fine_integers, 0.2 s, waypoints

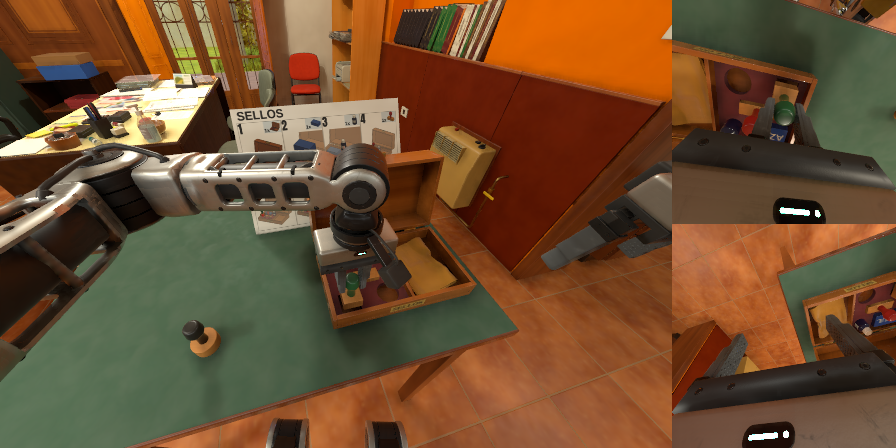R 314 -330 201, 20 4 -98, -18 98 0, 110. L 340 -21 83, -1 0 -100, -26 96 0, 26. Base. Camera 123 2 425, 73 1 -68, 2 -100 0
31449,-32961,20149,-2642,29212,345,11000,33953,-2112,8314,4152,-31087,20,2611,0,0,0

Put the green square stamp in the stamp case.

31462,-32958,20136,-2642,29216,344,11000,33756,-1965,8264,4155,-31085,20,2123,-15,0,0
